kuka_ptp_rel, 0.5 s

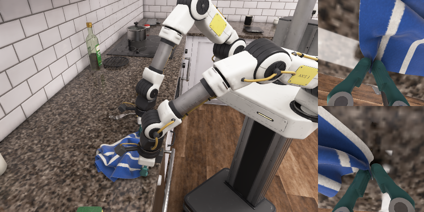R joints 7 42 4 108 -16 23 38, 480 -212 14, 13 -6 -99, -47 -88 -1, 2. L joints -18 63 9 65 -7 43 -14, 572 -46 16, 13 -11 -99, -64 -77 0, 3. Torso joints 742. Camera 785 332 557, -48 -67 -56, -81 58 0

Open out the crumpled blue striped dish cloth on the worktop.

R: PTP_REL {A1 -1.79, A2 -11.10, A3 -1.63, A4 1.69, A5 -3.00, A6 -4.21, A7 -1.86}
R: GRIP(0.0)
L: PTP_REL {A1 1.51, A2 -13.41, A3 0.08, A4 9.44, A5 1.52, A6 -2.65, A7 2.97}
L: GRIP(4.7)
